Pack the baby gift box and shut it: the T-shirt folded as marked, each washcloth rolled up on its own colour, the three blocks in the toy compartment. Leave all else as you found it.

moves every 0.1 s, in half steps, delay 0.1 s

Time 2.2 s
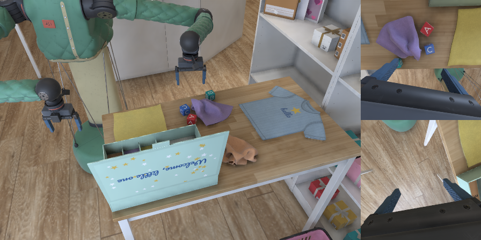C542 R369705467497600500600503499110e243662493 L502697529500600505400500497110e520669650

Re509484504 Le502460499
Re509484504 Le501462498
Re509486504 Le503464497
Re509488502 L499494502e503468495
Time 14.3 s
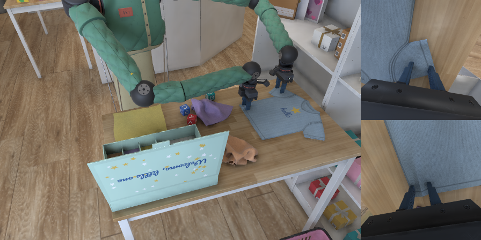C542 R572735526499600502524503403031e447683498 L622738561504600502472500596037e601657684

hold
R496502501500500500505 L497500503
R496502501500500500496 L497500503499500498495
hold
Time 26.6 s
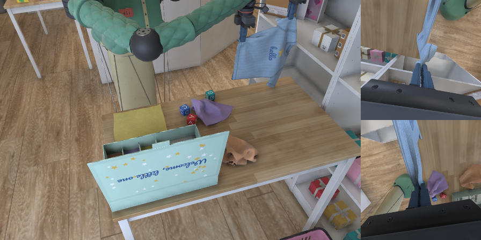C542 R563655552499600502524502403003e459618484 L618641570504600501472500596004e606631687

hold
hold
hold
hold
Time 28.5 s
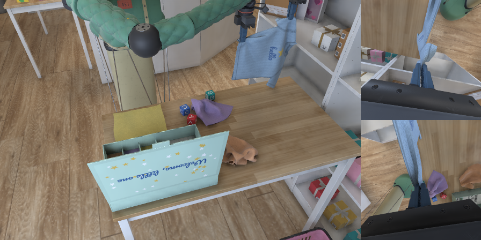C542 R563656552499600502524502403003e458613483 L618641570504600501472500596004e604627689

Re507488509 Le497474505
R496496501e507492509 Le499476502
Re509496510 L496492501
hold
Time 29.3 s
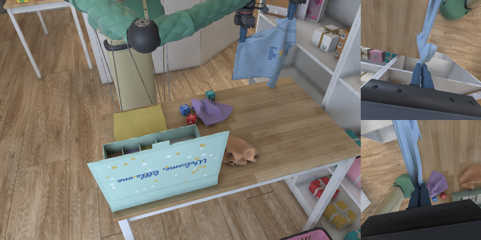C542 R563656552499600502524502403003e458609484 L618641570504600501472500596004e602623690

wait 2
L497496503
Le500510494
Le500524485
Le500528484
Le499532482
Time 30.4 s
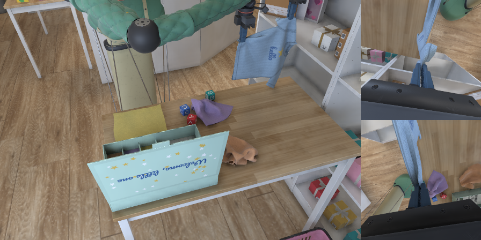C542 R563656552499600502524502403003e458609484 L618641571504600501472500596004e601635685

hold
hold
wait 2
R501504489 L500502485486500496500e498500507
R504512476 L506510469475500492500e492506517
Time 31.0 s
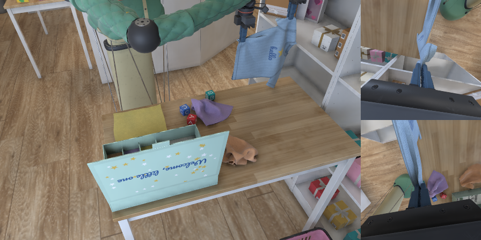C542 R563656552499600502524502403003e458609484 L618641571504600502472500596004e601635685

R503516468 L506516463471500492500e489508520
R503518466 L506518461471500492500e488510518
R505524467 L506522461469500492500e483530513
R507528467 L509524458471500492500
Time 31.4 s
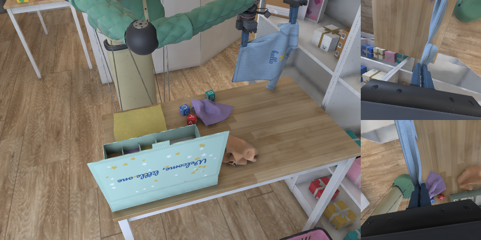C542 R565659546499600502524502403003e456610482 L620645563510598482472520594004e598638689

R507528467 L510528456482500495500
R506528463 L513532451
R507532459 L515536448
R508536454 L513540444
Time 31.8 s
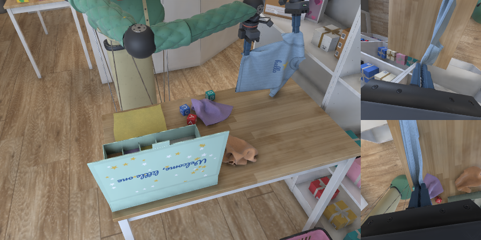C542 R567666538499600502524502403003e454613481 L623652552513594469473534590004e598641688

R508538454 L515542442e524480460
R508540454 L517544441e518504447
R510542456 L515548442e511530437
R512544455 L514550440e505552428
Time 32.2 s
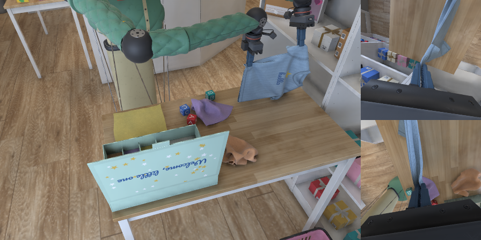C542 R569675528499600502524502403003e452617480 L627662539513594469473534590004e602636680

R512544455 L516550439504500501500e501564415
R512546453 L514550440509500502500e498568403
R511550449 L513556436511500503500
R511552449 L513560436513500503500
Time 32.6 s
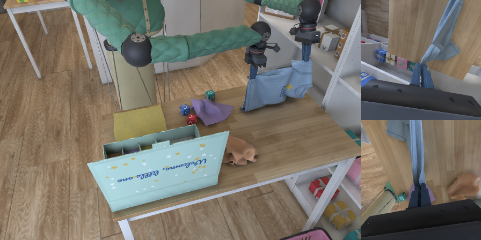C542 R573686518498600502524502403003e451622481 L631674526512595472473530591004e603647665

R511554451 L514560438513500503500
R510552456 L513558442513500501500
R508548456 L512556447513500501500
R508546456 L514554446513500503500
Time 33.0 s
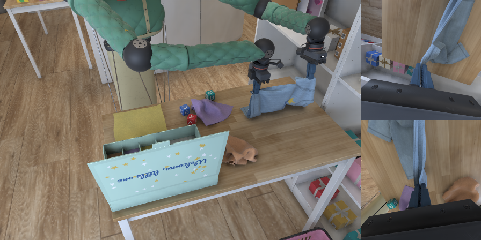C542 R576698507498600502524503403003e451627482 L634688512509598482473520594004e602656645

R509542458 L515552448511500503500
R507540459 L513552449509498502500
R507538459 L511552451508500500500
R508538460 L510552456508500500500
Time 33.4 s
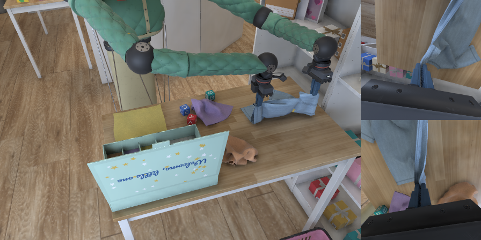C542 R579709497499600502524502403003e453631485 L638701500506599491472511595004e599662627

R506536463 L511550457509500502500
R507534465 L511546459507500502500
R507530465 L510542460506500500500
R507528465 L508542462508500500500
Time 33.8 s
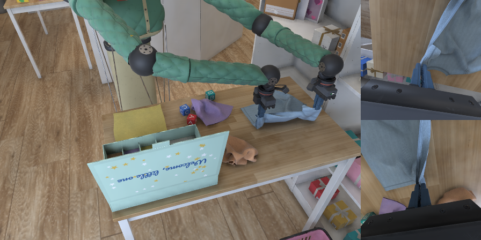C542 R581717488499600502524502403003e455635488 L641712491504600497472504596004e595664613

R505524465 L506536463
R505522467 L508532462
R506520471 L507532465
R505518474 L507528467
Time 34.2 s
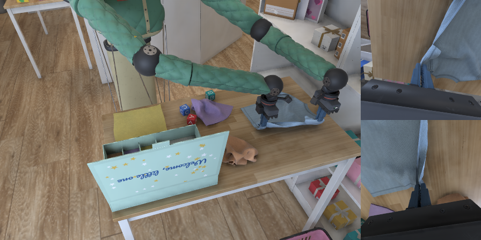C542 R583724480499600502524503403003e458637492 L643722482504600501472500596004e591665600

R503516474 L506528471
R502514477 L505524472
R498508486 L502512485
L498502494
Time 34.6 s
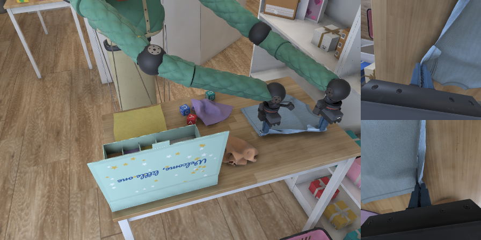C542 R585728474499600502524502403003e461639496 L645729475504600501472500596004e588665591

R497496503
L497494503
hold
hold
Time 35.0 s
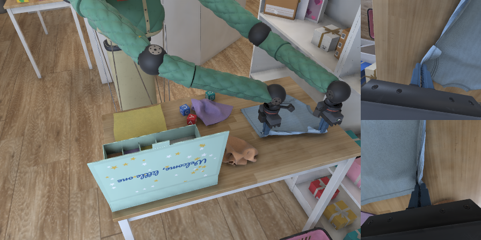C542 R585729474499600502524502403003e462639496 L645730474504600501472500596004e588665590

R496496501
L495486505
L492470517
R497494503 L491460526
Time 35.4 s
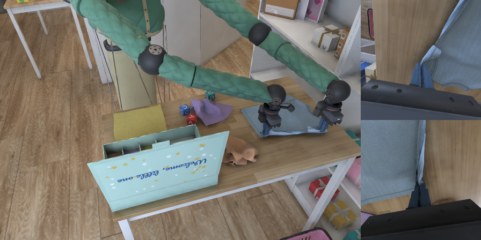C542 R585729474499600502524502403003e462640496 L645728475505600501472500596004e588665590

R499494502 L488460532
L487464537
L487468541
L484474546
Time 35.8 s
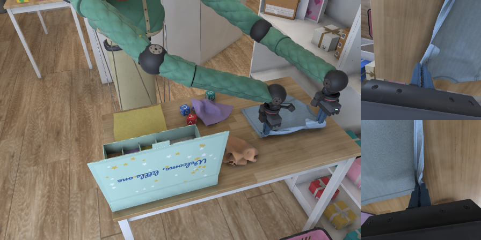C542 R585729474499600502524502403003e462639497 L643721482505600501472501596004e591665599

L482480549
L484490552
R497496503 L482498553
R497498503 L481506551
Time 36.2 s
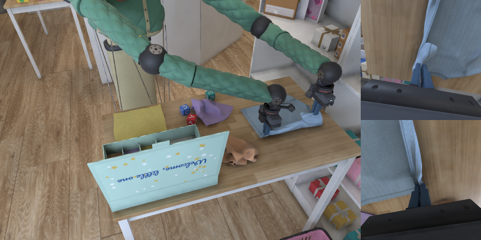C542 R585729474499600502524502403003e462639497 L640718493505600501472501596004e594666611

R497500505 L482516549
R497502505 L482526549
R497502505 L483536544
R495502505 L486540537
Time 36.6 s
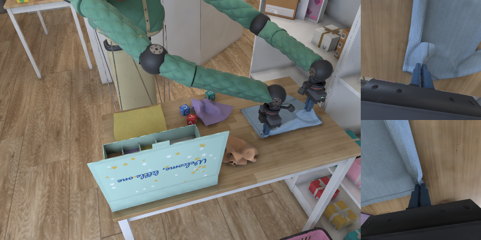C542 R585730474499600502524502403003e463640497 L637723503505600501472501596004e595668623

R495504505 L488542532
R495504504 L492536525
R495502504 L494530516
R495502504 L496520509
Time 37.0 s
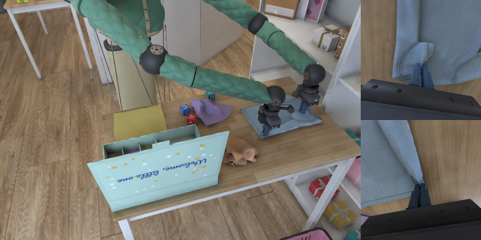C542 R585732475499600502524502403003e463641498 L635733509504600501472500596004e594670630

R495502504 L497514505
R496500501 L499508504
R496498501
hold
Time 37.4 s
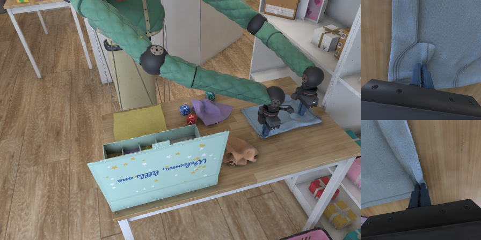C542 R585733475499600502524502403003e463642498 L635736510504600501472500596004e593671631

L496496501
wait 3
R496496501 L500498500
hold
R496496501
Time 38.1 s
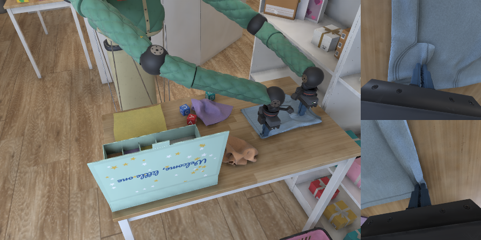C542 R585733475499600502524502403003e463642499 L635736510504600501472500596004e593671631

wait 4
R496496501500500500514 L496498501500500500504
R495496504500500500505 L497498503
R494496508500500500510 L497496505500500500509
R494496508 L496496507
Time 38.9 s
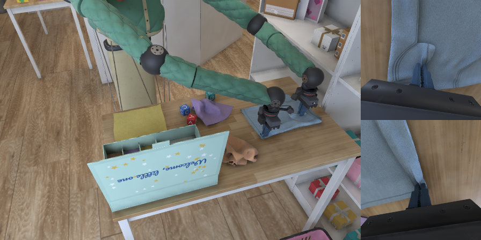C542 R585733475499600502524502403003e463642499 L635736510504600501472500596004e593671631

R496496509500498500513 L496496507500498500516
R494494510 L496496507
R494494510500500500507 L496496507500500500506
R494494508 L496496507
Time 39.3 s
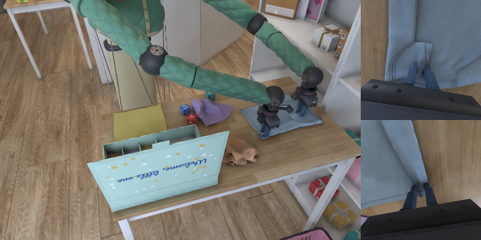C542 R585733477498600502525502403020e462642498 L635736511504600501472500596020e593671632

R494496508499500498506 L496496507500500500507
R494496508 L496496507
R494496508500500500507 L496494507500500500507
R496496507 L496494509
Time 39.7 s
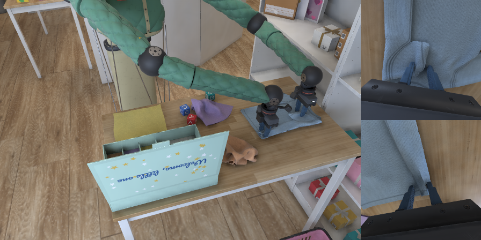C542 R584733478499600502525502403033e461642497 L634736512504600501472500596033e593671634

R496496507 L496496509
hold
hold
hold
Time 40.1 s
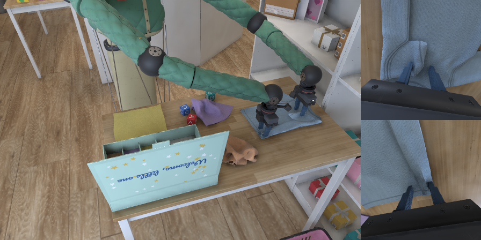C542 R584733479499600502524502403040e461642497 L634736514504600501472500596040e594671635

hold
R497478503 L496478501
R497462503 L496462501
R497456503 L498458501
R493462506500500500496 L497464505500500500496
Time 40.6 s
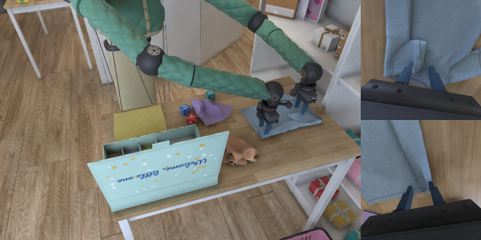C542 R584728479499600502524502403040e460640495 L634732513504600501472500596040e594670635

R490466517 L492468517
R485468529500500500496 L484470533500500500492
R479472545 L478472554
R475474559502500499496 L472472570500500500496
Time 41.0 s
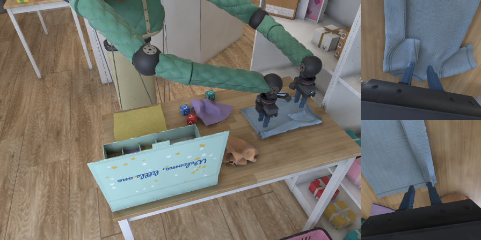C542 R582722484499600502524502403032e457637491 L632726518504600501472500596032e596667640

R472478570 L468480578
R471486566 L469488575e501484562
R475496565 L470496571e497486557
R478504562 L472502564
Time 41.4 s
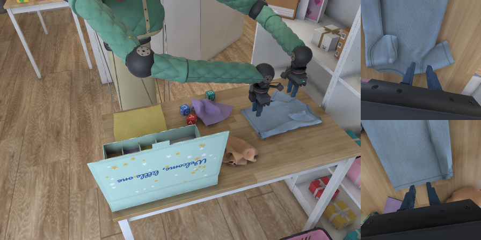C542 R577719498499600502525502403028e452636486 L626723534504600501472500596028e598661657

R477510565 L474508561
R477514560 L477512558
R479516552e507528517 L479514552
R483520542 L481518543
